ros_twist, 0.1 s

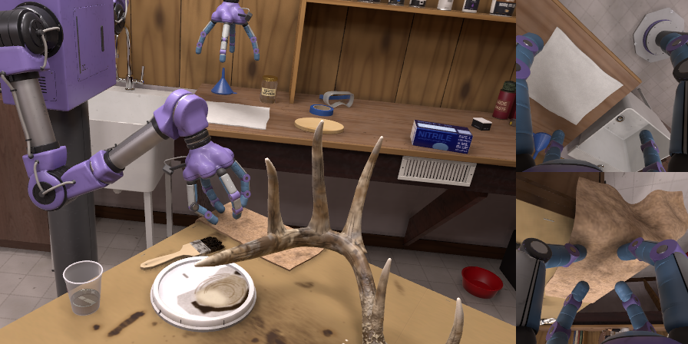R 575 -303 32, 44 -5 -90, 70 64 31, 66, tips 0 -43 179, 43 0 179, 0 43 179, -42 0 179. L 444 406 298, 0 0 -100, 0 -100 0, 195, tips 0 110 179, 110 0 179, 0 -110 179, -110 0 179. Camera 698 -1289 583, -5 91 -41, 99 10 9

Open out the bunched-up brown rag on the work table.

right_twist: {linear: {x: 0.000, y: 0.000, z: 0.000}, angular: {x: 0.00, y: 0.00, z: 0.00}}
right_gripper: {position: 0.073}
right_thumb: {thumb_x: 0.000, thumb_y: 0.000, thumb_z: 0.000}
right_index: {index_x: 0.000, index_y: 0.000, index_z: 0.000}
right_middle: {middle_x: 0.000, middle_y: 0.000, middle_z: 0.000}
right_ring: {ring_x: 0.000, ring_y: 0.000, ring_z: 0.000}
left_twist: {linear: {x: 0.000, y: 0.000, z: 0.000}, angular: {x: 0.00, y: 0.00, z: 0.00}}
left_gripper: {position: 0.195}
left_thumb: {thumb_x: 0.000, thumb_y: 0.000, thumb_z: 0.000}
left_index: {index_x: 0.000, index_y: 0.000, index_z: 0.000}
left_middle: {middle_x: 0.000, middle_y: 0.000, middle_z: 0.000}
left_ring: {ring_x: 0.000, ring_y: 0.000, ring_z: 0.000}
